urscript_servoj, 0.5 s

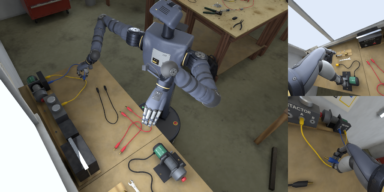R joints 104 109 -124 132 -146 76 -83, 337 -501 99, 5 3 -100, 50 -87 0, 11, tips 14 34 125, 24 59 126, 6 61 125, -10 43 56, -22 41 51. L joints 99 32 -55 88 65 -107 45, 586 170 462, 0 0 -100, -100 0 0, 96, tips 15 12 123, 21 -106 124, 4 -106 125, -13 -107 122, -28 -104 102. Torso joints 757. Base. Camera 1071 362 1248, -55 -27 -79, -49 87 5
servoj([1.8179, 1.8961, -2.1710, 2.3114, -2.5457, 1.3294, -1.4475]) # right
rq_move(226) # right
set_thumb([0.014, 0.034, 0.125]) # right
set_index([0.024, 0.059, 0.126]) # right
set_middle([0.006, 0.061, 0.125]) # right
set_ring([-0.010, 0.043, 0.056]) # right
set_little([-0.022, 0.041, 0.051]) # right
servoj([1.7338, 0.5524, -0.9585, 1.5353, 1.1319, -1.8706, 0.7885]) # left
rq_move(0) # left
set_thumb([0.015, 0.012, 0.123]) # left
set_index([0.021, -0.106, 0.124]) # left
set_middle([0.004, -0.106, 0.125]) # left
set_ring([-0.013, -0.107, 0.122]) # left
set_little([-0.028, -0.104, 0.102]) # left
set_torso([0.757])
set_base([0.000, 0.000, 0.0000])

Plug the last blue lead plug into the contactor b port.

servoj([1.8333, 1.5554, -2.2182, 2.1559, -2.3813, 1.5409, -0.9767]) # right
rq_move(255) # right
set_thumb([0.017, 0.052, 0.119]) # right
set_index([0.022, 0.049, 0.122]) # right
set_middle([0.006, 0.054, 0.122]) # right
set_little([-0.021, 0.041, 0.051]) # right
servoj([1.7298, 0.5554, -0.9588, 1.5400, 1.1315, -1.8688, 0.7904]) # left
set_torso([0.758])
set_base([0.000, 0.000, -0.0003])
